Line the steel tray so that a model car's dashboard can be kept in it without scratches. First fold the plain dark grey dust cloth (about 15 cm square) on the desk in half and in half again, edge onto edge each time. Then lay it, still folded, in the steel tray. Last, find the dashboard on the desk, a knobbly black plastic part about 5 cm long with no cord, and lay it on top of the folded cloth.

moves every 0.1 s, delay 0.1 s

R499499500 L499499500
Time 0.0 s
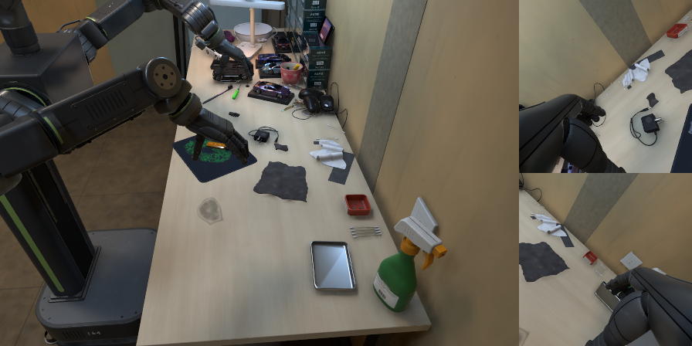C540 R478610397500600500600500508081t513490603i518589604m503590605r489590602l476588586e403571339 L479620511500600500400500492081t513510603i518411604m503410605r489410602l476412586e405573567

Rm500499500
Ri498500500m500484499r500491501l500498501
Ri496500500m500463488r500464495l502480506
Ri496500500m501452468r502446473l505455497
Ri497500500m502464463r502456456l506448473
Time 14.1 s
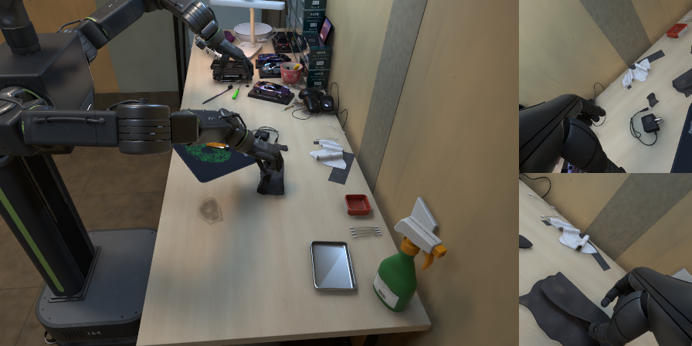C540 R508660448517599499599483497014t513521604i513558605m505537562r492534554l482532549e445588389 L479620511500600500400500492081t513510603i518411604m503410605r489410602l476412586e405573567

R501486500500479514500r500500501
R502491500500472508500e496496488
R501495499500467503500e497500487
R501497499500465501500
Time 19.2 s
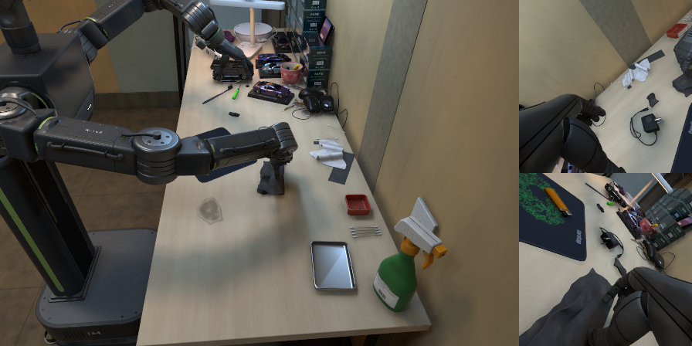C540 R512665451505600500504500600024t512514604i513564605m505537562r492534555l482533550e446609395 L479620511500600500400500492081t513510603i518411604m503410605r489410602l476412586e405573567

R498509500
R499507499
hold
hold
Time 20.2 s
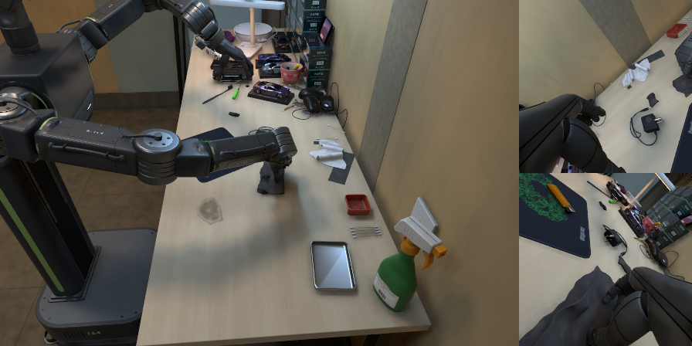C540 R511668451505600500504500600022t512515604i513562605m505537562r492534555l482533550e446611397 L479620511500600500400500492081t513510603i518411604m503410605r489410602l476412586e405573567

hold
Rt500504500i500496500
Rt500504500i500496500
Rt500504500i500496500
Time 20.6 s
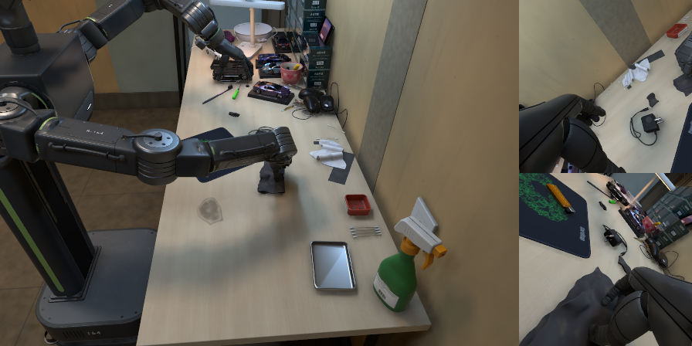C540 R511668451505600500504500600017t512519604i513559605m505537562r492534555l482533550e446610397 L479620511500600500400500492081t513510603i518411604m503410605r489410602l476412586e406573567

Rt500505500i500496500
Rt500505500i500495500
Rt500505500
Rt501505500i501495500
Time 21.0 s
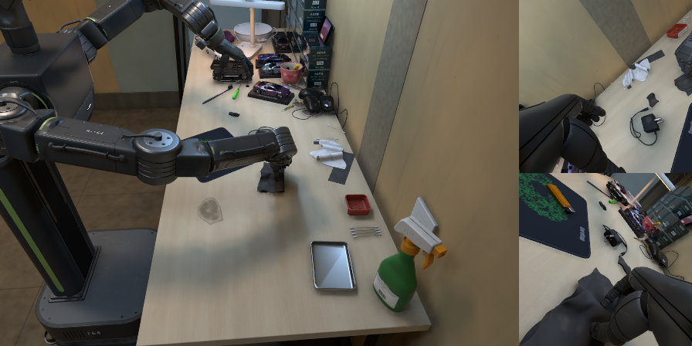C540 R511668451505600500504500600012t512522605i513556605m505537562r492534555l482533550e446610397 L479620511500600500400500492081t513510603i518411604m503410605r489410602l476412586e405573567

Rt501505500i501495500
Rt501506500i501495500
Rt500506500i500495500
Rt500506500i500494500
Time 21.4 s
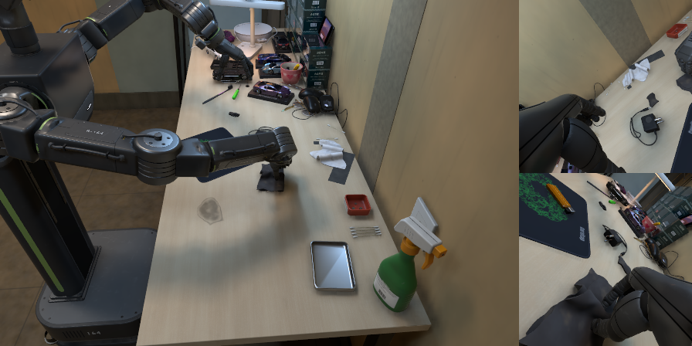C540 R511668451505600500504500600005t512527605i513551606m505537562r492534555l482533550e446610397 L479620511500600500400500492081t513510603i518411604m503410605r489410602l476412586e405573567

Rt500506500i500494500
Rt501507499i501493499
Rt501508499i501492498
Rt501506499
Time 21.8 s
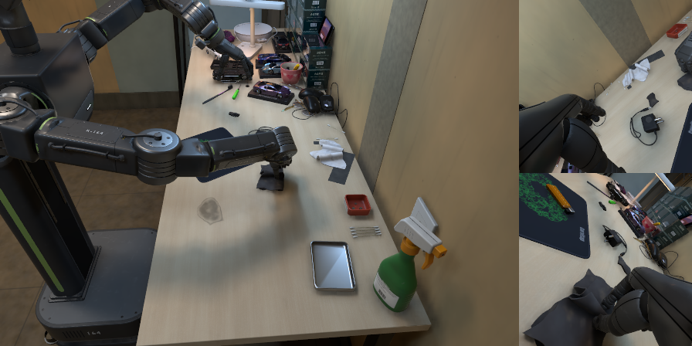C540 R511668451505600500504500600000t512530606i513547606m505537562r492534555l482533550e446610397 L479620511500600500400500492081t513510603i518411604m503410605r489410602l476412586e405573567

Rt501509498i501492498
Rt501512496i502488496m500500497r500500497l500500498
Rt501513496l501500498
Ri502488496
Rm500500497r500500498l501500498
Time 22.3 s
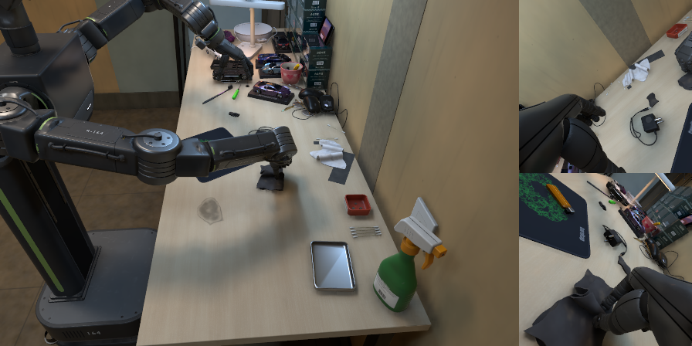C540 R511668451505600500504500600000t512531606i513546606m505537559r492534553l483533548e446610397 L479620511500600500400500492081t513510603i518411604m503410605r489410602l476412586e406573567

Rr500500498
Rm500500497r500500498l500500498
Rm500500497r500500498l500500498
R498502499r500500498
R498500499r500501498l500501499
R498497499m500501499l500501499
